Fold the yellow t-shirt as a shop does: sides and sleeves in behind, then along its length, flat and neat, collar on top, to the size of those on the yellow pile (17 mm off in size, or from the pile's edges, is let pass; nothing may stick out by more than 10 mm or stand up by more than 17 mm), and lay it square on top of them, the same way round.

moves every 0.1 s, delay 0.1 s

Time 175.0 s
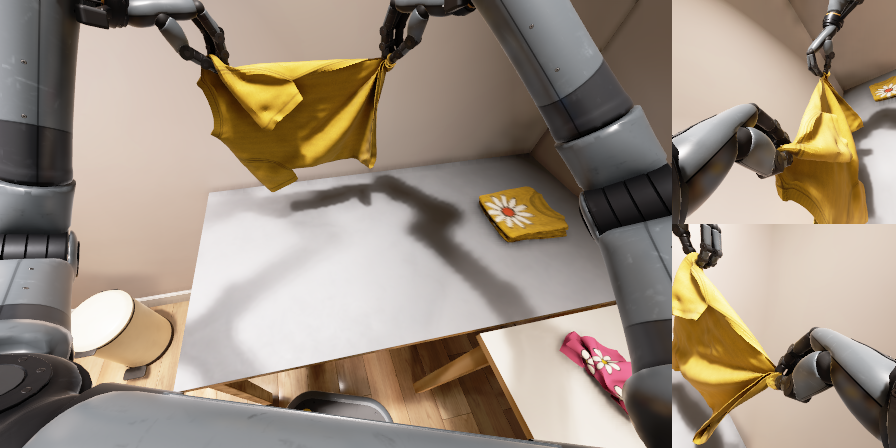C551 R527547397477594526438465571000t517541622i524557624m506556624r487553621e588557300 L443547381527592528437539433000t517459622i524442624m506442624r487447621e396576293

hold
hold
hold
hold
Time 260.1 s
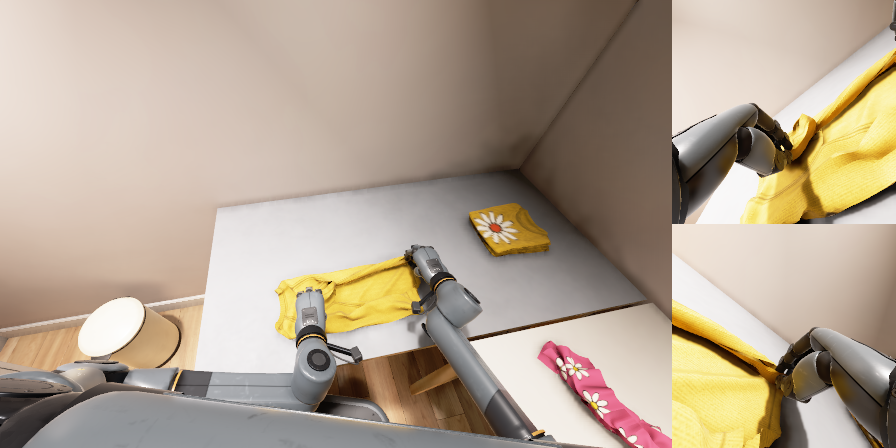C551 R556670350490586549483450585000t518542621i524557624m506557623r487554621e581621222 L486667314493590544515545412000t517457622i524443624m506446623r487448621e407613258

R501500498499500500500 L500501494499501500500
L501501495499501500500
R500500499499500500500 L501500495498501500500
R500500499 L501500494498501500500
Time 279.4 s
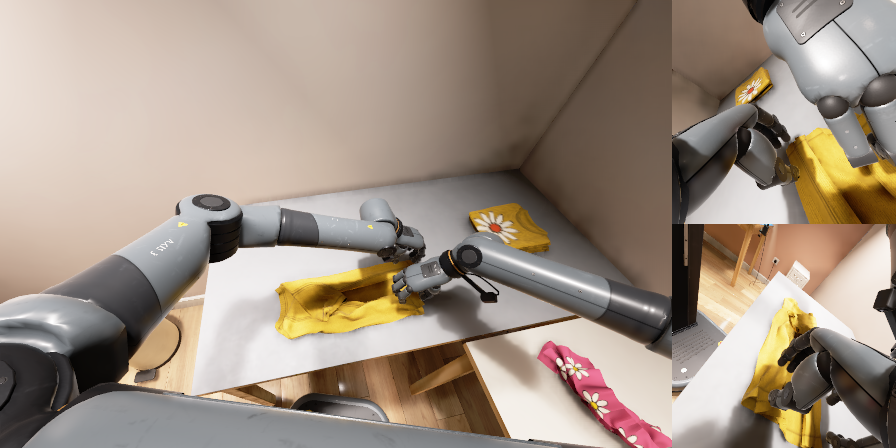C551 R549662318499600500400499494038t517519624i526574625m506574624r485574621e621576257 L550664347501600500402501481038t517480624i526426625m506426625r485426621e449581312

R497511499e497504504 L500512500500500500500
R498513500e497504504 L500512500
R499515500 L500511500
R499515500 L500510500
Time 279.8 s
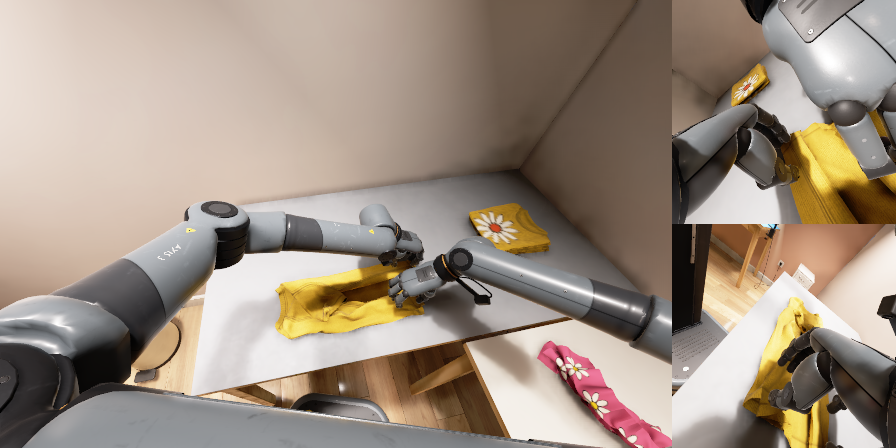C551 R548667318500600500400500491038t517519624i526574625m506574624r485574621e619579259 L550669347501600500402501481038t517480624i526426625m506426625r485426621e451584311

R500513499 L500509500
R500509499 L500507500
R500506500 L500505500
R500504500 L500504500
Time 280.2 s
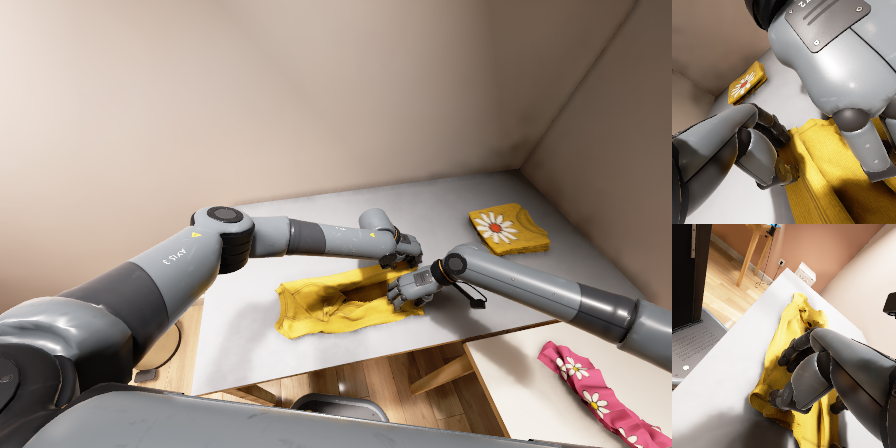C551 R548672317500600500400500491038t517519624i526574625m506574624r485574621e617582260 L550673347501600500402501481038t517480624i526426625m506426625r485426621e453586310

R500502500
L500501500
Li500500499
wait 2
R500501500 L500501500
R500502500
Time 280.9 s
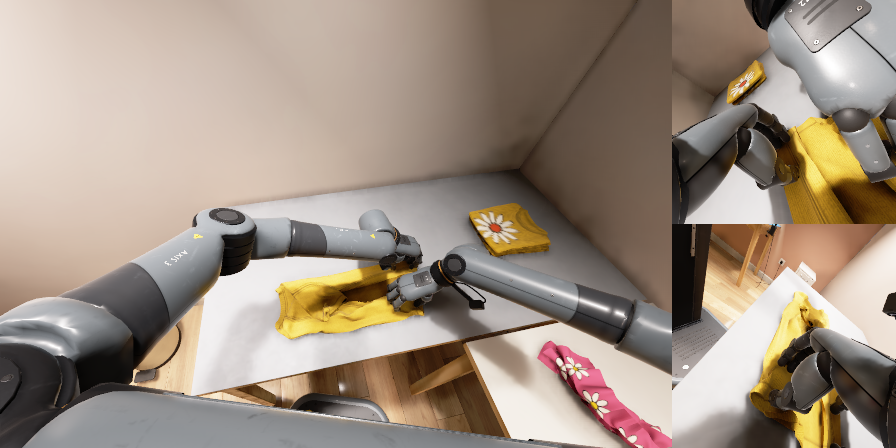C551 R548673318500600500400500491038t517519624i526574625m506574624r485574621e617582260 L550674347501600500402501481038t517480624i526426624m506426625r485426621e453586309

L499502500
R500502500 Li500500501
L500502500
hold
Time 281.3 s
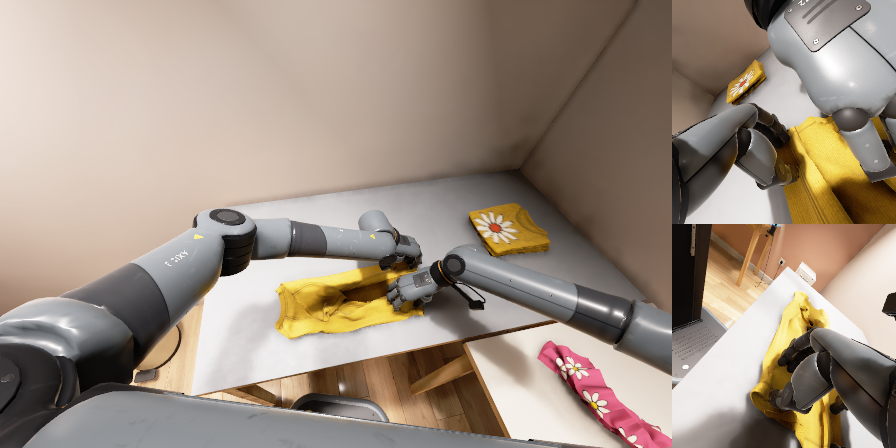C551 R548673318499600500400499491038t517519624i526574625m506574624r485574621e617582260 L550674347501600500402501481038t517480624i526426624m506426625r485426621e454586309

Rt500501500
Lt499500500
Rt500503500i500498500m500498500r500497500 Lt500498500i500502500m500502500r500503500
R499502500t500504499m500499500r501493500 L498502500t500495499i500504499m500501500r501507500
R498502500t501509498i500495499m500498499 Lt501490498i499507498m500503499
R498502500t501513497i499492498m500497499 L497502500t501486497i499509498m500504499r500505500
R498502500t501511498m500497500r500498500 L497502500e499497502
